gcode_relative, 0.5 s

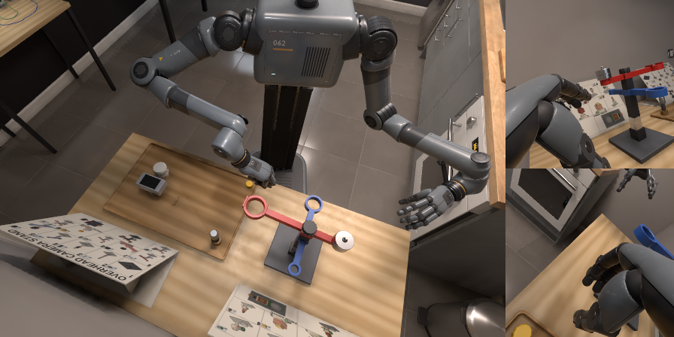R 398 -96 147, 0 0 -100, 20 98 0, 35, tips 17 21 123, 26 73 125, 6 73 124, -13 40 66. L 494 353 209, 15 -73 -67, -68 41 -61, 96, tips 17 13 122, 29 -106 123, 6 -107 125, -18 -107 121. Base. Camera 842 -93 976, -51 -3 -86, -8 100 1

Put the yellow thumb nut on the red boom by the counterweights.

T1 G91 G1 X-40.6 Y-38.3 Z-60.1 A0.3 B-0.1 C-4.5 S35.5
